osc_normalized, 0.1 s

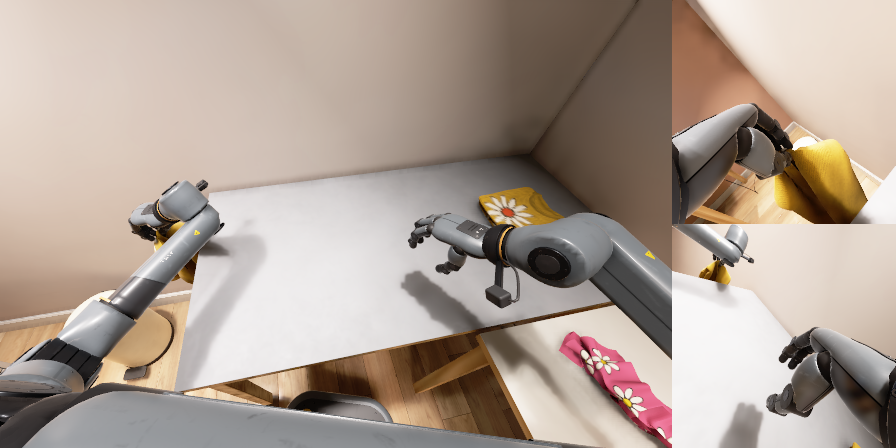R 422 -152 965, 15 14 -98, 73 66 20, 52, tips 17 12 123, 27 81 125, 6 81 124, -16 82 121. L 499 537 851, 1 28 -96, -1 -96 -28, 0, tips 16 -42 121, 24 -57 123, 6 -59 124, -13 -55 121. Base. Camera 125 8 1407, 62 7 -78, 11 -99 0

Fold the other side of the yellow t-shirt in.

[0.000, 0.000, 0.000, 0.000, 0.000, 0.000, -0.08, 0.000, 0.000, 0.000, 0.000, 0.000, 0.000, 0.000, 0.000, 0.000, 0.000, 0.000, 0.000, 0.012, -0.036, -0.022, 0.000, 0.000, 0.018, 1.00, 0.000, 0.000, 0.000, 0.000, 0.000, 0.000, 0.000, 0.000, 0.000, 0.000, 0.000, 0.000, 0.000, 0.000, 0.000]
